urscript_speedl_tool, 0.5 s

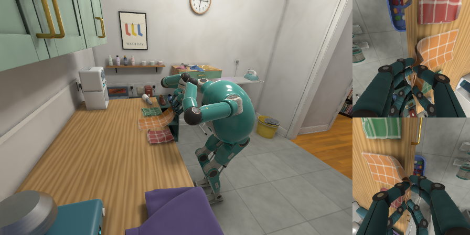R -3 462 1095, -33 91 -25, 85 40 34, 0, tips 0 -11 146, 12 4 147, -12 6 147. L 13 464 1016, -41 91 4, -91 -40 -13, 0, tips 0 10 146, 12 -2 146, -12 -3 147. Base. Camera 1433, 1 44 90, 100 -3 0

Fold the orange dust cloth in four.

speedl(in_tool([-0.010, 0.011, -0.056, -0.18, 0.01, 0.02]), a=5) # right
rq_move(255) # right
set_thumb([0.000, 0.000, 0.000]) # right
set_index([0.000, 0.000, 0.000]) # right
set_middle([0.000, 0.000, 0.000]) # right
speedl(in_tool([-0.010, -0.011, -0.059, 0.18, 0.00, -0.02]), a=5) # left
rq_move(255) # left
set_thumb([0.000, 0.000, 0.000]) # left
set_index([0.000, 0.000, 0.000]) # left
set_middle([0.000, 0.000, 0.000]) # left
set_base([0.000, 0.000, 0.000])
